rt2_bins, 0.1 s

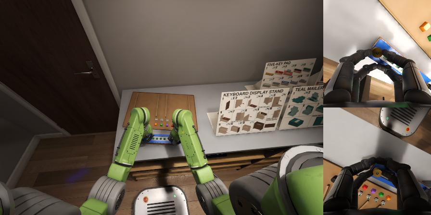R 401 -131 53, 0 0 -100, -43 90 0, 0, tips 18 -8 143, 18 4 141, -18 17 146, -18 -17 146. L 429 60 53, 0 0 -100, 48 -88 0, 18, tips 18 17 146, 18 -17 147, -18 -6 142, -18 6 143. Base. Head -6 52. Camera 107 -8 775, 61 -6 -79, -10 -100 0

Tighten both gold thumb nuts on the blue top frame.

0 129 127 129 128 128 140 210 128 123 129 128 135 130 128 134 130 128 122 130 128 127 127 128 128 139 215 128 128 128 128 128 128 128 128 128 128 128 128 128 128 128 128 128
